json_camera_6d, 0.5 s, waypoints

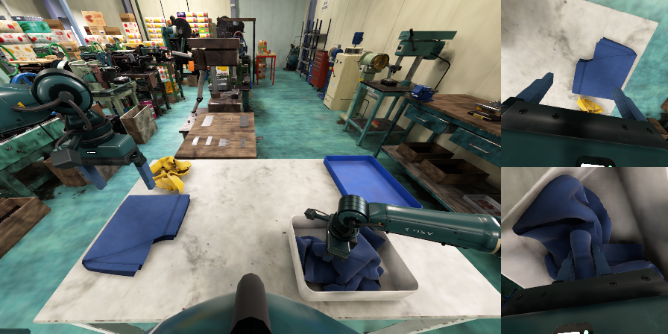R 241 266 526, 0 78 63, 36 -59 73, 29. L -301 40 402, 0 78 63, -100 0 0, 110. Base. Head 0 39. Camera 595, 0 -78 -63
{"right": {"position": [0.241, 0.266, 0.526], "rotation": [-0.935, -0.225, 0.275, 0.356, -0.588, 0.727], "gripper": 0.029}, "left": {"position": [-0.301, 0.040, 0.402], "rotation": [-0.001, 0.628, -0.778, -1.000, 0.000, 0.001], "gripper": 0.110}, "base": [0.000, 0.000, 0.000], "head": [0.001, 0.680]}

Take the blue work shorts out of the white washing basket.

{"right": {"position": [0.241, 0.266, 0.526], "rotation": [-0.935, -0.225, 0.275, 0.356, -0.586, 0.728], "gripper": 0.007}, "left": {"position": [-0.300, 0.040, 0.401], "rotation": [-0.001, 0.629, -0.778, -1.000, 0.000, 0.002], "gripper": 0.110}, "base": [0.000, 0.000, 0.000], "head": [0.001, 0.681]}
